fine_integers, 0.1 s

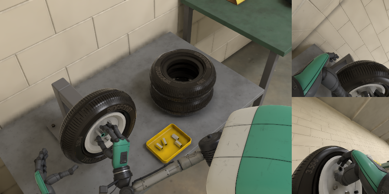R 589 -26 304, 99 -15 0, -10 -61 79, 30, tips 15 25 124, 24 69 126, 6 69 125, -10 40 64, -21 39 59. L 646 126 274, 19 -98 -1, -98 -19 1, 96, tips 15 21 118, 21 -115 119, 4 -115 120, -13 -116 117, -28 -113 96. Base. Camera 25 358 1208, 45 -50 -74, -77 -64 -4
58938,-2574,30437,16987,6685,15758,2952,1481,2461,12424,2385,6937,12555,627,6889,12488,-957,4000,6446,-2148,3939,5877,64633,12597,27445,13610,-11106,13349,9600,1517,2089,11772,2080,-11477,11886,388,-11539,12022,-1274,-11566,11665,-2809,-11278,9619,0,0,0

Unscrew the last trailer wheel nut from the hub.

58896,-2498,30388,19978,1876,19296,2952,1471,2472,12424,2386,6944,12557,575,6947,12484,-957,4002,6587,-2078,3886,5931,64622,12589,27462,13606,-11107,13353,9600,1517,2025,11790,2072,-11428,11902,397,-11450,12011,-1264,-11520,11661,-2805,-11219,9653,1,6,-2
